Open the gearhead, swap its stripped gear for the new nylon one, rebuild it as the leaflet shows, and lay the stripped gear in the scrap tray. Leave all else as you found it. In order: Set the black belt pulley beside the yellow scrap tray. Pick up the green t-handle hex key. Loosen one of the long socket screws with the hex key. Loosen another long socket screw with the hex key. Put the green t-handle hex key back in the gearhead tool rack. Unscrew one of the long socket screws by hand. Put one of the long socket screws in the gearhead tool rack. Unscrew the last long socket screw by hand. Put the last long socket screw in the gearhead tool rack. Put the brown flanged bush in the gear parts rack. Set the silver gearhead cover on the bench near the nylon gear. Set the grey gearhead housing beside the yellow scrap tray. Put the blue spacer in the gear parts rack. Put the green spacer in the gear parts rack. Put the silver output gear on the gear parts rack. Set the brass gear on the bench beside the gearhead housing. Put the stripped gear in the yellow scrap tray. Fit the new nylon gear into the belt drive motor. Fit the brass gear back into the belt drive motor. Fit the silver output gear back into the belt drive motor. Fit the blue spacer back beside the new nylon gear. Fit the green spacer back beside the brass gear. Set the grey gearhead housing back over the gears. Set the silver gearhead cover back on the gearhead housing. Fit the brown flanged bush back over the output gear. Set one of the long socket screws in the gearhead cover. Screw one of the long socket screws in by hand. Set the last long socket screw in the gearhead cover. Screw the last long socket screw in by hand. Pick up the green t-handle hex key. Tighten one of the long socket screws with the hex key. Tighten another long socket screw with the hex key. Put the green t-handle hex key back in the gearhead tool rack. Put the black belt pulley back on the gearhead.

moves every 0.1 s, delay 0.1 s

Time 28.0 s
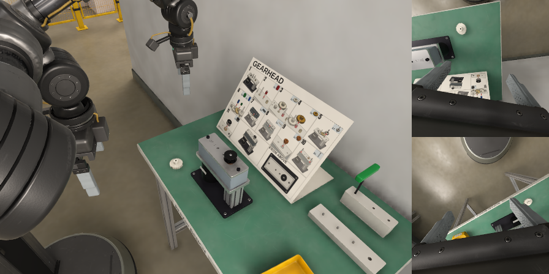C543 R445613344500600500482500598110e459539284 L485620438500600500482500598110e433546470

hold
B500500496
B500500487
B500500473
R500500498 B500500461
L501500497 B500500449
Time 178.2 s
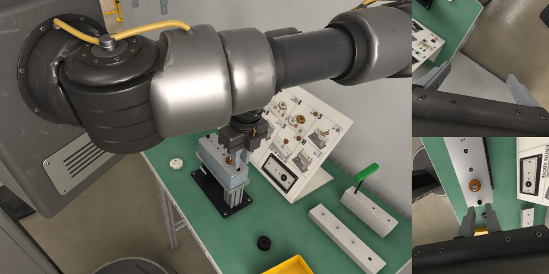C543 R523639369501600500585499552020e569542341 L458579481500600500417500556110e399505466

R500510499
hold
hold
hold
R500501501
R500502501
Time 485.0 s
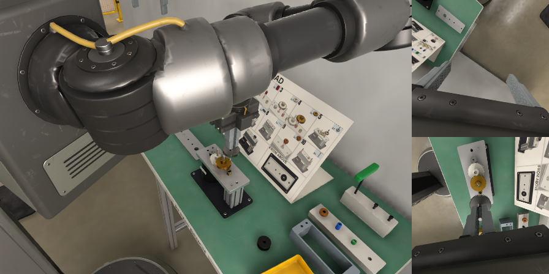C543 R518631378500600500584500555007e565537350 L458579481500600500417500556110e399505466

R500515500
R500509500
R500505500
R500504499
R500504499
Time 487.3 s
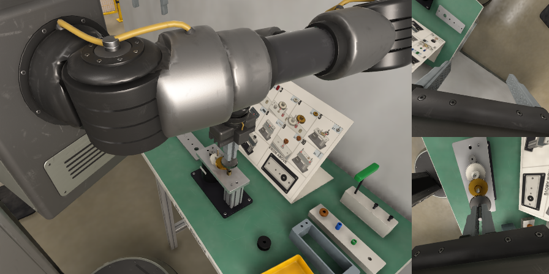C543 R517641378500600500584500555007e565546351 L458579481500600500417500556110e399505466

R500501501
R500502501
R500502501
R499503500
R500500500
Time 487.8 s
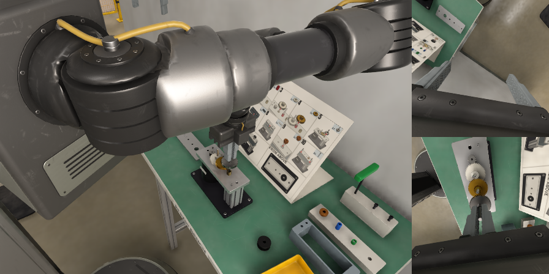C543 R518642378500600500584500555007e565546352 L458579481500600500417500556110e399505466

hold
hold
hold
hold
hold
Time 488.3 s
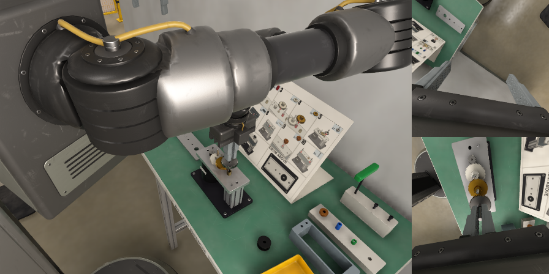C543 R518642378500600500584500555007e565546351 L458579481500600500417500556110e399505466

hold
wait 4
R499501499
R499502499
R499503499
R499505499500500500500
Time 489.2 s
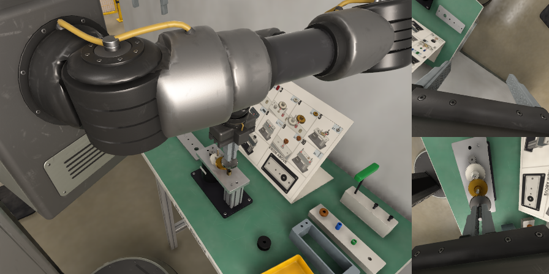C543 R518642378500600500584500555007e565546352 L458579481500600500417500556110e399505466

R500499499
hold
hold
R500500501
hold
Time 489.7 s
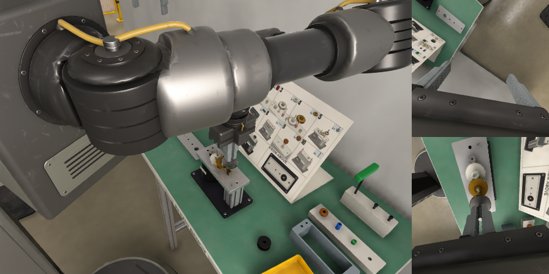C543 R518642378500600500584500555007e565546351 L458579481500600500417500556110e399505466

R499499500
R499500499
hold
R500502499
hold
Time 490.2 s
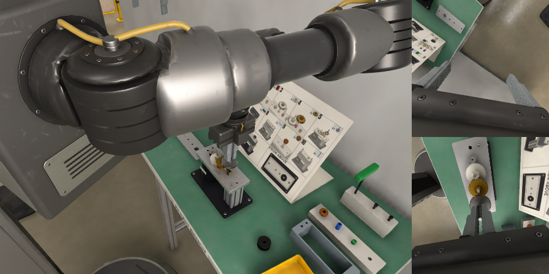C543 R517642378500600500584500555007e565546352 L458579481500600500417500556110e399505466

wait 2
R500501500
R500501499
R500502499
hold
R499501500
hold
R501502501
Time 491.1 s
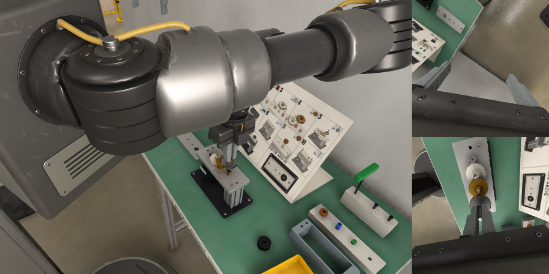C543 R517642378500600501584499555007e565546352 L458579481500600500417500556110e399505466

hold
R502501500
R502501499
hold
R500502499
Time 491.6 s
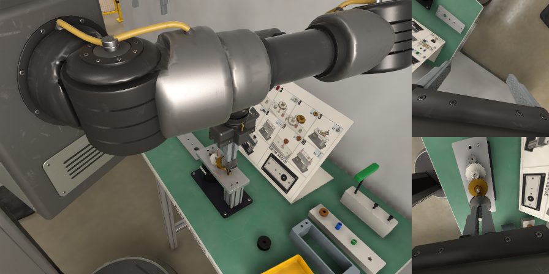C543 R518642378500600500584500555007e565546351 L458579481500600500417500556110e399505466

R500501500
hold
R500501500
R500501500501500500500
R500502500
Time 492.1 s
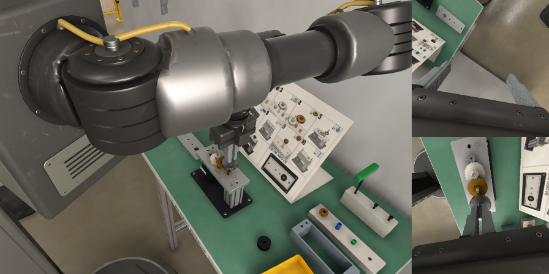C543 R518643378500600500584500555007e565547351 L458579481500600500417500556110e399505466

R500502500
R500502500501500500500
R499502500501500501500
hold
R500502501
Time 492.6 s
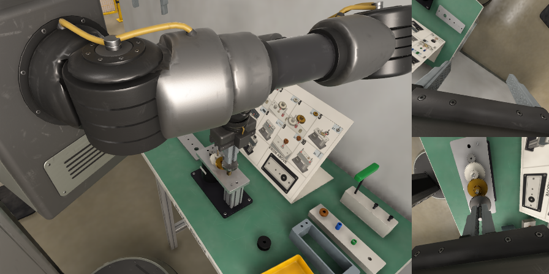C543 R518644378500600502584500555007e566548350 L458579481500600500417500556110e399505466

R500502501501500501500
R499502501
R499501501
R499501500
R499502500501500500500
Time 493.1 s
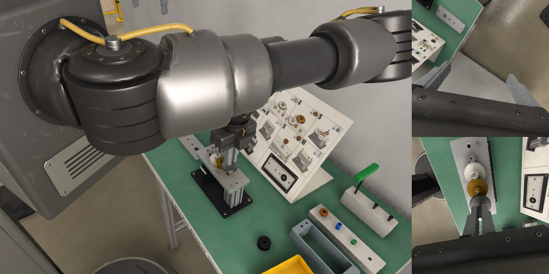C543 R518645378499600502584500555007e566549349 L458579481500600500417500556110e399505466

hold
R500501501
R500501501
R500502500
hold
